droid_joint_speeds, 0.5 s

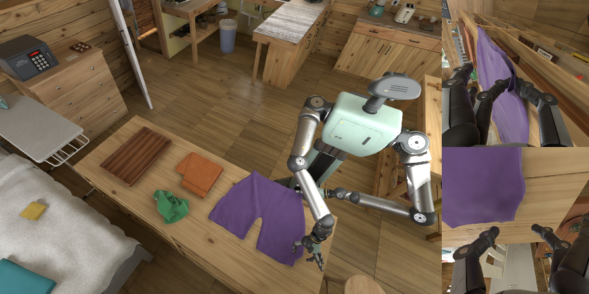R joints 75 -2 -96 53 -62 -29 50, 679 43 92, 41 -1 -91, 1 100 -1, 56, tips 0 -38 145, 23 103 128, 0 36 147, -23 105 127. L joints 52 37 -126 114 18 -20 43, 299 -60 27, 21 -79 -57, -15 55 -82, 0, tips 0 8 145, 23 -78 145, 0 -9 148, -23 -78 145. Torso joints 848. Base. Camera 1087 -245 1312, -52 -30 -80, -52 86 2

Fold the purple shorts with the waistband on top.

[-0.18, -0.15, -0.05, -0.31, 0.14, 0.00, -0.03, 0.56, 0.000, 0.000, 0.000, 0.000, 0.000, 0.000, 0.000, 0.000, 0.000, 0.000, 0.000, 0.000, 0.00, 0.00, 0.00, 0.00, 0.00, 0.00, 0.00, 1.00, 0.000, 0.000, 0.000, 0.000, 0.000, 0.000, 0.000, 0.000, 0.000, 0.000, 0.000, 0.000, 0.000, 0.000, 0.000, 0.000]
